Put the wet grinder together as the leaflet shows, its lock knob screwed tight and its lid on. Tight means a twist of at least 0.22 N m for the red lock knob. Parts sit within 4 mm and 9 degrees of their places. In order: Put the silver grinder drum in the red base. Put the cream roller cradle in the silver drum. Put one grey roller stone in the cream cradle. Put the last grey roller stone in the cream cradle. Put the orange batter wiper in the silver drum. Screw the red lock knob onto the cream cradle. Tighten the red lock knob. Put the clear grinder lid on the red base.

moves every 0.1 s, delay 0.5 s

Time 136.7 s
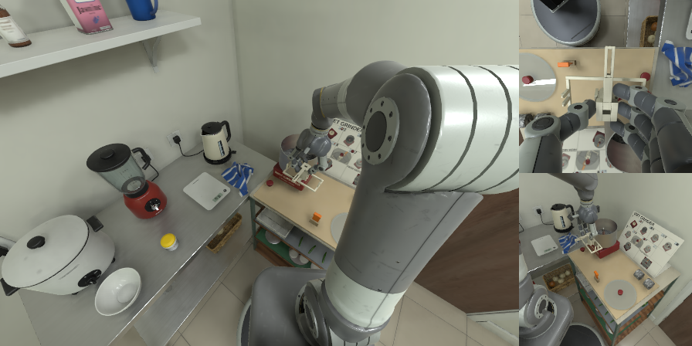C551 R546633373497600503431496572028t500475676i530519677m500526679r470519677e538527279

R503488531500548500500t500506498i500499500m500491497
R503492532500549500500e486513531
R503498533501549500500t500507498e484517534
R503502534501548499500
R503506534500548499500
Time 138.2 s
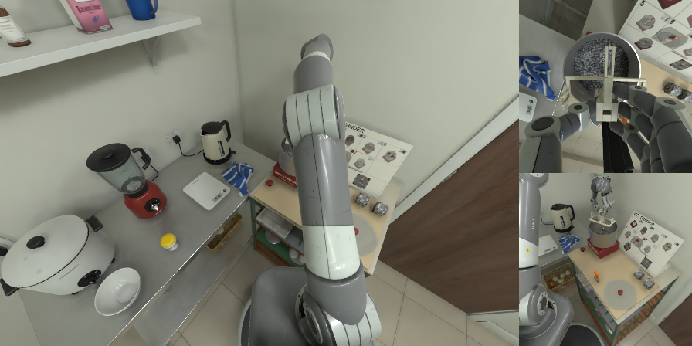C551 R550626418504600497591495458028t500476676i530518677m500526679r470518677e524556326

Rm500490497
hold
R500499500t500505499i500501500m500491497r500501500
R500503499501500499500t500504499
R500511498502500499500m500492497
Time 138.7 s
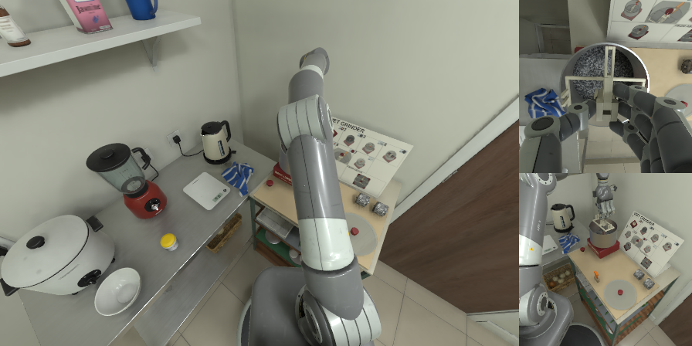C551 R550634422504600496579495439027t500476675i530518677m500526679r470517677e523560329

R499519498502500499500m500492498
R500524499
R500524499
R499520499
R500516499m500491497
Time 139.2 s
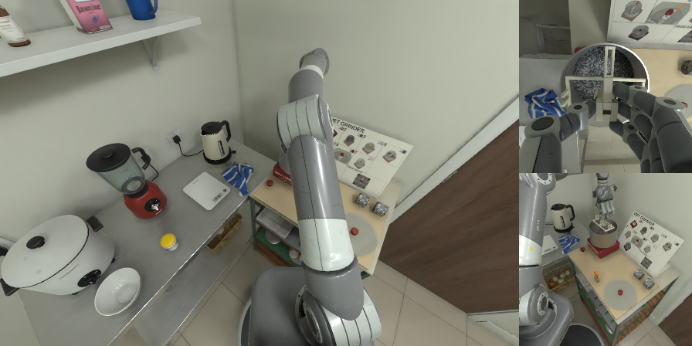C551 R550635422504600498579495439028t500475676i530519677m500526679r470518677e522559328

R500517500
R501517500
R500514499
R500511499
R500509500
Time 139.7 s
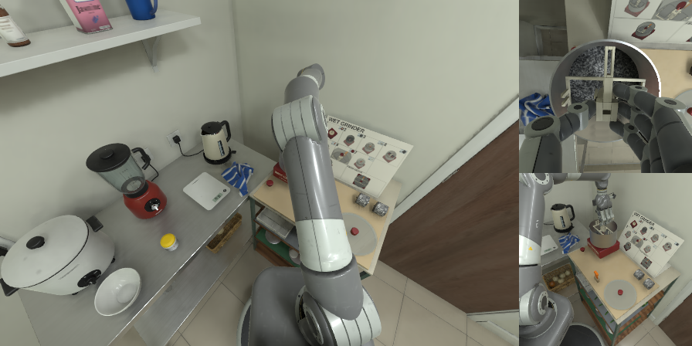C551 R550647421505600499579495439028t500475676i530519677m500526679r470518677e520561329

R501510500
R501513500t500506498i500499500
R500514500t500507498
R500513500m500491498r500499500
R499510499
